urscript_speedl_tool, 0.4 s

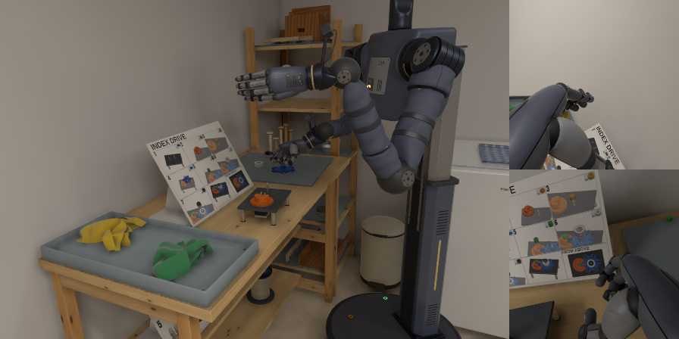R 71 411 1378, -52 63 -58, -75 0 67, 20, tips 17 22 106, 17 72 108, 7 43 74, -10 40 66, -21 39 60. L 6 66 1006, -61 9 78, 78 -5 62, 96, tips 15 12 123, 21 -106 124, 4 -106 125, -13 -107 122, -28 -104 102. Base. Camera 1375, -1 30 96, 100 5 0

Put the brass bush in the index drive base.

speedl(in_tool([-0.097, 0.058, -0.079, -0.10, -0.68, 0.12]), a=5) # right
rq_move(200) # right
set_thumb([0.000, 0.000, 0.000]) # right
set_index([0.000, 0.000, 0.000]) # right
set_middle([0.000, 0.000, 0.000]) # right
set_ring([0.000, 0.000, 0.000]) # right
set_little([0.000, 0.000, 0.000]) # right
speedl(in_tool([0.000, 0.000, 0.000, 0.00, 0.00, 0.00]), a=5) # left
rq_move(0) # left
set_thumb([0.000, 0.000, 0.000]) # left
set_index([0.000, 0.000, 0.000]) # left
set_middle([0.000, 0.000, 0.000]) # left
set_ring([0.000, 0.000, 0.000]) # left
set_little([0.000, 0.000, 0.000]) # left
set_base([0.000, 0.000, 0.000])
